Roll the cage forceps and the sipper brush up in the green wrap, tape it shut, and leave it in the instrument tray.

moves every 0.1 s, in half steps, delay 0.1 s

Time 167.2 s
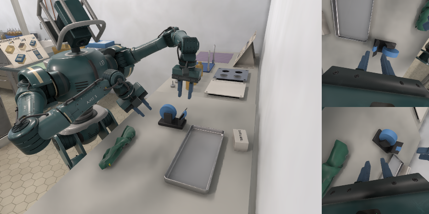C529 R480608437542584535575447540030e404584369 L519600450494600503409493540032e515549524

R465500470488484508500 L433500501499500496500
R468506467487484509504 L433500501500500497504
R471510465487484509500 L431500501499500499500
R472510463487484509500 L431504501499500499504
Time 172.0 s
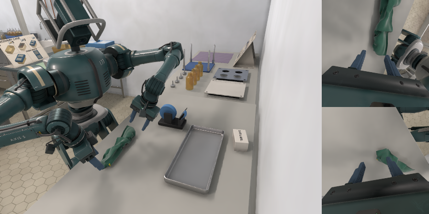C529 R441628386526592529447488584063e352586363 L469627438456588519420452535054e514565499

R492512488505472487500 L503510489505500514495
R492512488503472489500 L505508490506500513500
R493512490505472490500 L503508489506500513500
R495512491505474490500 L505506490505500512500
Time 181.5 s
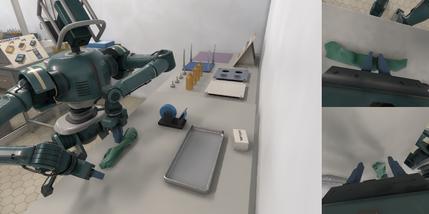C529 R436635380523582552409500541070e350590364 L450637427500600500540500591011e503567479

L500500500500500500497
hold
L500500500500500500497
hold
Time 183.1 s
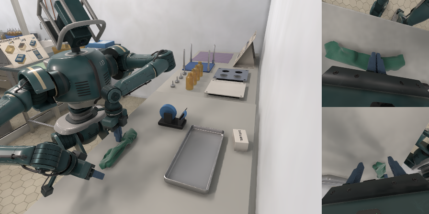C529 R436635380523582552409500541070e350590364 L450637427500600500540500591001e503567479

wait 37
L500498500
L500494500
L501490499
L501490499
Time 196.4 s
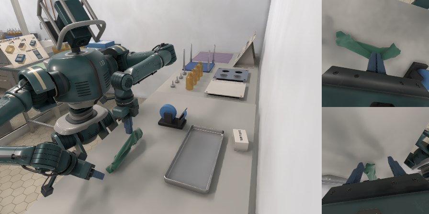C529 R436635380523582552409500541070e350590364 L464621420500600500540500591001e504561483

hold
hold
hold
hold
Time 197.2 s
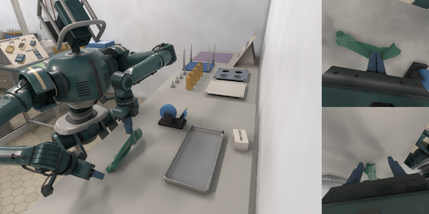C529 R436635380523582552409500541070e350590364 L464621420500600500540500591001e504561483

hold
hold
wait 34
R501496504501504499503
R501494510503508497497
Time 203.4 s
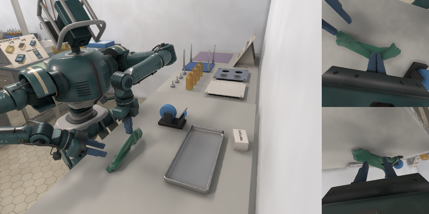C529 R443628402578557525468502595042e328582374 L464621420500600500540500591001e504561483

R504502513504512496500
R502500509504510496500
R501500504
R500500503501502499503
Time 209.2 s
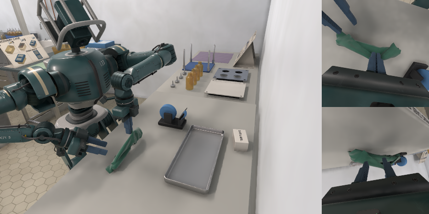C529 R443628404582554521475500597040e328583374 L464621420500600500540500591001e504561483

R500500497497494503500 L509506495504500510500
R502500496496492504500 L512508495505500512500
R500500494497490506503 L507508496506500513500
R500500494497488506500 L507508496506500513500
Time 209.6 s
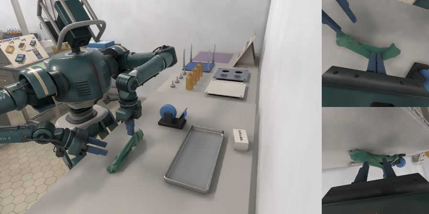C529 R443628404578557525468501595043e328583374 L466623419491599504540500591001e505564483

R502498493494488505496 L509508495506500513500
R503498494494488505500 L510508496505500512500
R503498494495486507500 L509508495505500512500
R503500492495486507500 L509508495505500512500
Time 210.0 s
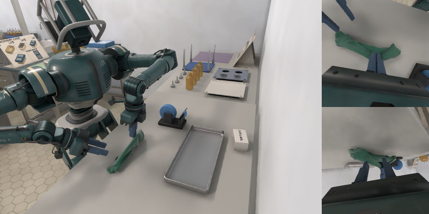C529 R444628402574561530461503592039e330584372 L467625418483598508540500592001e506568483

R502498490495484507500 L509508495505500512500
R502498490493484507500 L509508498505500514500
R502496493493484507503 L510508496505500514500
R502498493494484508500 L512508495506500513500
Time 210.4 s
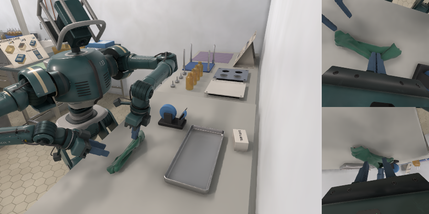C529 R444628401567566535450505587040e333585371 L469626417474596511540500592001e506572483

R502498490494482508495 L510510496505500512500
R503498489494482508500 L510510496505500512500
R502496490494482508500 L513510496505500512500
R502496487494482508500 L513510494506500513500
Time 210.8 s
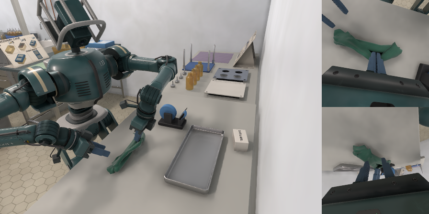C529 R445627399558571540439505579035e338587368 L472628416465593515540500591001e506576481

R502496487493482507500 L513510494506500513500
R501498489491482508500 L512510495505500512500
R501500489492482510500 L513508496505500512500
R502498487494482508503e530498489 L513508494505500512500
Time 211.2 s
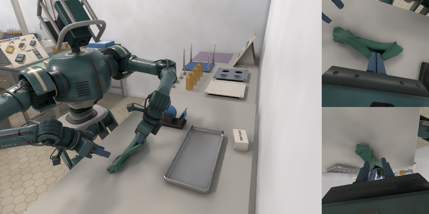C529 R445626396548576543429505570035e344588366 L474630415457588519540500591001e504579479

R502498487494482508497 L515510492506500513500
R501498489493484507500 L513510494506500513500
R500498492494484508500 L512510495505500512500
R502498490494484508500 L510510496
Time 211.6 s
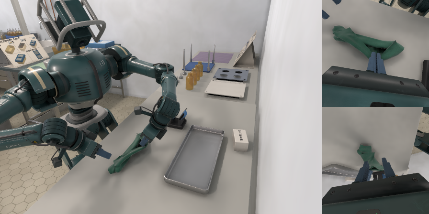C529 R445626394539580545421504561038e349588364 L477632414449583523540500591001e502583476

R502496490494484508504 L510510496
R502496490494484505500 L510510496500500500500
R502498490494486505500 L510510496
R502500490494488505500 L510508496
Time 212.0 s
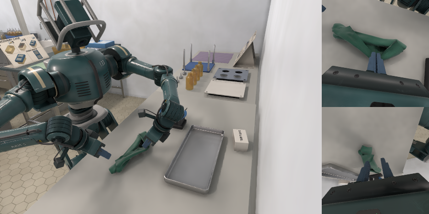C529 R446625392530584545414503551032e355588363 L479634413448583523540500591001e500584475

R500500492494488505500 L510508496
R500498492495488507503 L509510495
R502498493497490506500 L509510495
R500498494496492504496 L510508496
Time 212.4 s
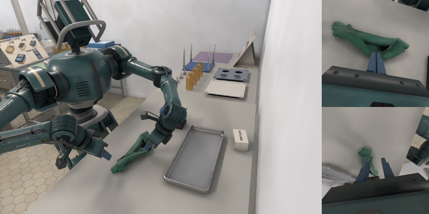C529 R446625390522587545410500544035e359588362 L481636412448583523540500591001e499585473

R499500496497492503500 L510506496
R500500497497494503500 L506504497
R501500499
R500498500500500500500
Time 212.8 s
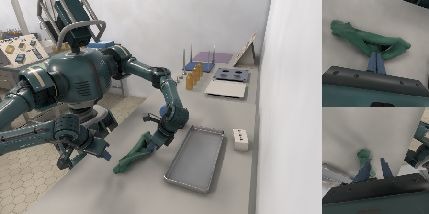C529 R446625389519588544408500540030e361588362 L482637411449583523540500591001e498585473

R500500500
hold
hold
hold
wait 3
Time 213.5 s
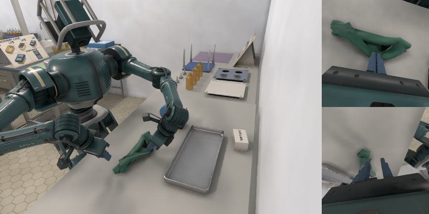C529 R446625389519588544409500541030e361588362 L482636411449583523540500591001e498585473

hold
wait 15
R501502499496500501500
R506506497493500504500
R507510496488500505500
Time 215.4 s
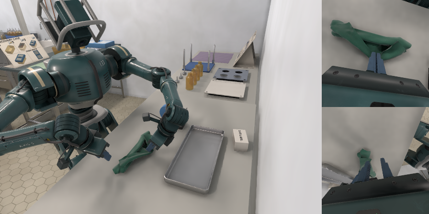C529 R446625389519589543409500540030e362588362 L482636411449583523540500591001e498585473

R510514493487500506500
R509516495484500506500
R510516493484500506500
R510516493484500506500
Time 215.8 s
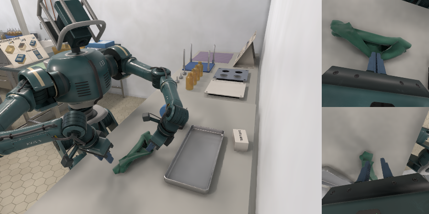C529 R448628388515593534409500541030e367588361 L482637411449583523540500591001e498585473

R510516493483500508500
R509516492483500508500
R510512493483500508500
R509512492484500506500
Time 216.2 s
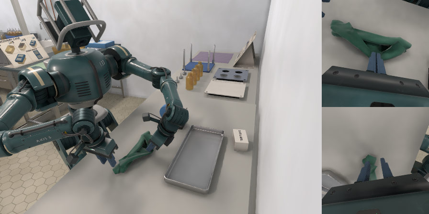C529 R450631386510597522409500541030e372588361 L482636411449583523540500591001e498585473

R509510492487500506500
R507510493488500505500
R507508496490500504500
R504508499494500503500
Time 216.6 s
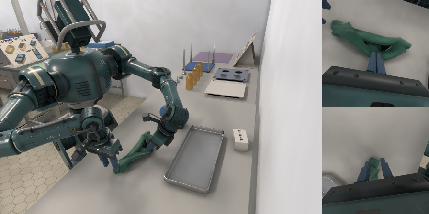C529 R452633385506599513409500540030e376588361 L482637411449583523540500591001e498585473

R501510499
R500514500
R500516500
R500518503
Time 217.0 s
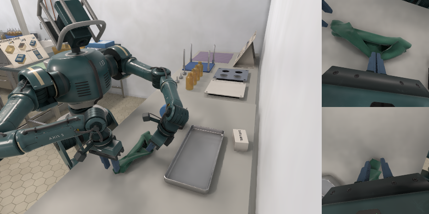C529 R452636385505599511409500540030e377589362 L482636411449583523540500591001e498585473

R500518503
R501516501
R503514500
R501512501
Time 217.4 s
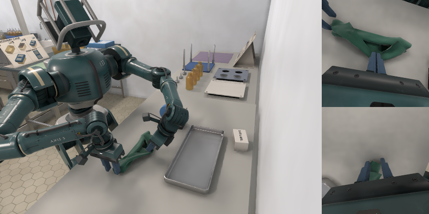C529 R452639385505599511409500540030e377590362 L482636411449583523540500591001e498585473

R499516501
R499516501
R499516501500500503500
hold
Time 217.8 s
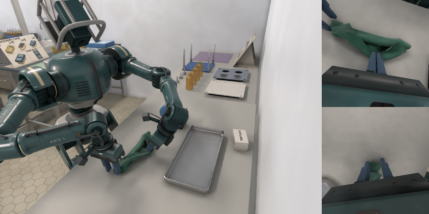C529 R453639385506599511409501540030e377590362 L482636412449583523540500591001e498585473

hold
hold
hold
hold
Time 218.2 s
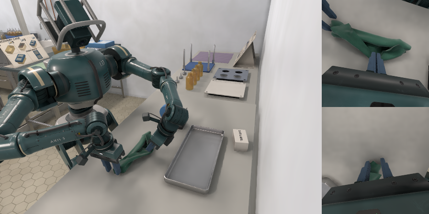C529 R453639385506599511409501541030e377590362 L482636412449583523540500591001e498585473

hold
hold
hold
hold
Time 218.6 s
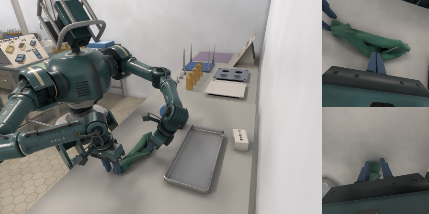C529 R453639385506599511409501541030e377590362 L482636412449583523540500591001e498585473

hold
hold
hold
hold
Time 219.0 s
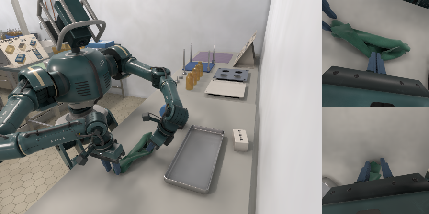C529 R453639385506599511409501541030e377590362 L482636412449583523540500591001e498585473

hold
hold
hold
hold
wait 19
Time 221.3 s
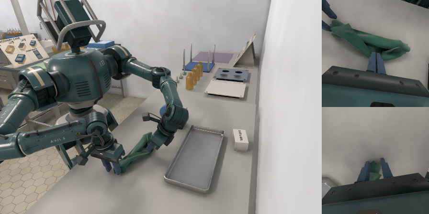C529 R453639385506599511409502541030e377590362 L482636412449583523540500591001e498585473

hold
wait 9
R497510500
R496504498
R496498496
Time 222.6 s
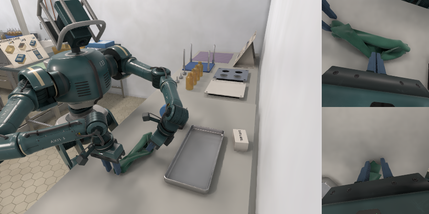C529 R453639385506599511409501540030e377590362 L482636412449583523540500591001e498585473

R496490496
R497486497
R497486497
R497492497
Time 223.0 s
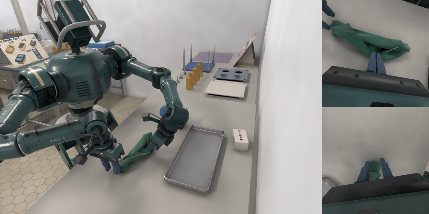C529 R452637385505599511409500540030e377589362 L482636411449583523540500591001e498585473

hold
hold
hold
hold
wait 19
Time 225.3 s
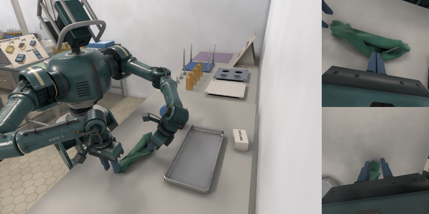C529 R452636384505599511409500540030e376589362 L482636411449583523540500591001e498585473

hold
hold
hold
hold
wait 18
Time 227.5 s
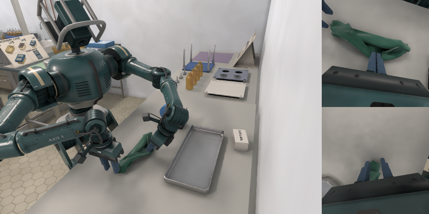C529 R452636384505599511409500540030e376589362 L482636411449583523540500591001e498585473

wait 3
R501498501501500499504
R501492504506500497500 L500502500
R500484506512500495508
R501480507513500494500 L501502499
R500482508513500494512 L501502499
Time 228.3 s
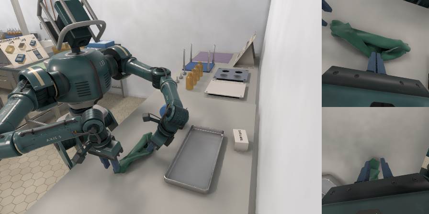C529 R452634385508598517409500540035e375589361 L482637411449583523540500592001e498585473

R500482508514500495500e486492499 L503504500
R500482508516500494504
R502480509516500494500 L500504500
R502482509513500494504
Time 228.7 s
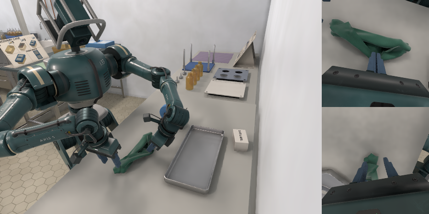C529 R452629387513595529409500540050e372588361 L483638411449583523540500591001e498585472

R502480509513500494500 L501504499
R502482511513500494508
R508488520510500496500 L501504499
R514496530504500499508 L501504499
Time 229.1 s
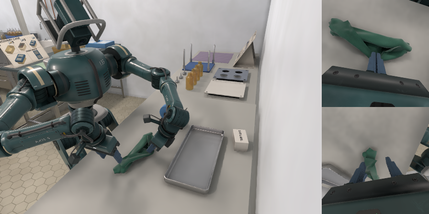C529 R453626390516592536409500541058e371588361 L483638411449583523540500591001e497585472

R518498538
R518498538500500500508 L501502499
R517498536
R517502533500500500508 L500502500
